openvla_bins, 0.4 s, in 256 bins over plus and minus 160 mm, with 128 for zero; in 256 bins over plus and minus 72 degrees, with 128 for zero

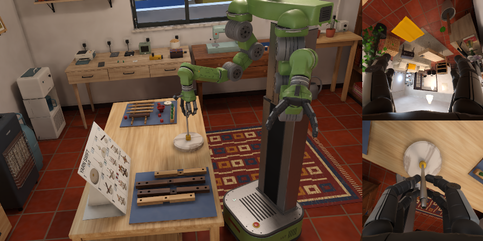R 45 -40 1745, 7 86 50, -53 -39 75, 7, tips 19 -10 147, 18 13 147, -18 12 147, -18 -11 147. L 367 27 1032, -25 95 -21, 91 15 -39, 126, tips 18 74 147, 18 -74 147, -18 -74 147, -18 74 147. Base. Camera 1032, -7 -87 -50

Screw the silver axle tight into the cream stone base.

130 128 127 129 141 135 7 128 129 127 128 127 127 128 123 127 128 133 127 128 128 128 128 128 128 255 128 128 128 128 128 128 128 128 128 128 128 128 128 128 128
